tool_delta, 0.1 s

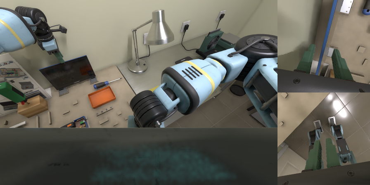R 22 446 122, 0 100 1, 100 0 0, 11. L -438 387 515, -6 99 9, 49 11 -86, 35. Base. Head 0 54. Camera 1418, 0 81 58, 100 0 0

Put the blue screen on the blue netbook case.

R500500500 L501501520500500499495 B500500500 E500500
